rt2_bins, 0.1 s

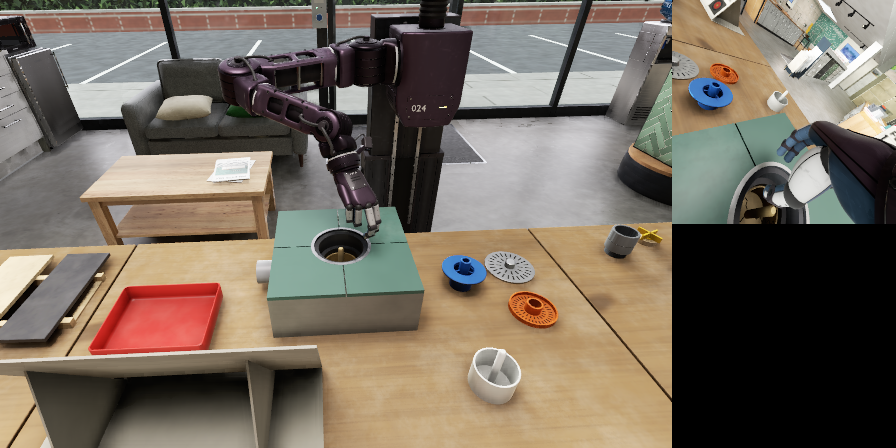R 435 -216 145, 0 0 -100, 91 41 0, 37, tips 13 15 105, 20 64 105, 5 64 105, -8 34 56, -17 33 50. Base. Camera 1027 -313 567, -82 6 -57, 8 100 -1

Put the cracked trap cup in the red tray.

0 127 119 125 129 127 125 155 128 133 127 128 126 127 128 126 127 128 128 127 128 128 128 128 128 128
